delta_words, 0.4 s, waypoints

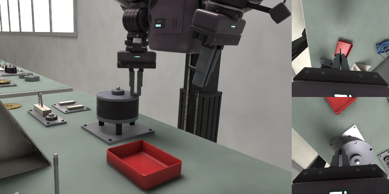R -25 157 765, 1 100 0, -99 1 -14, 9. L 107 71 483, -19 97 17, -66 0 -75, 5. Base. Camera 293, 1 22 98, 100 -4 0

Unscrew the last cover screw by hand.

R left 2 down 1 tipnear 1 ccw 47 close 3 L right 0 close 5 B500500500
